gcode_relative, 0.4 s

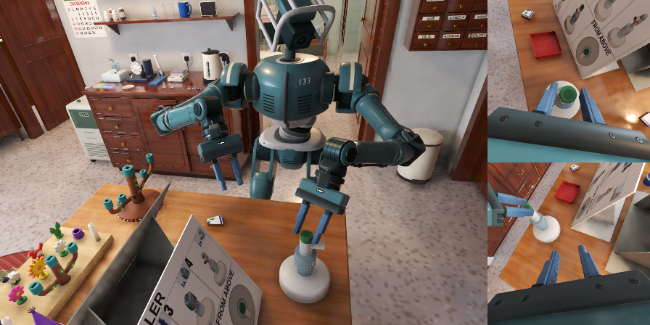R 563 -86 253, 48 38 -79, 61 -79 -1, 35. L 639 116 186, 57 -29 -77, -45 -89 0, 41. Base. Camera 1144 131 723, -80 -25 -55, -25 97 -7

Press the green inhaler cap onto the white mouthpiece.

T2 G91 G1 X-3.9 Y0.2 Z14.1 A0.0 B0.0 C0.0 S42.3
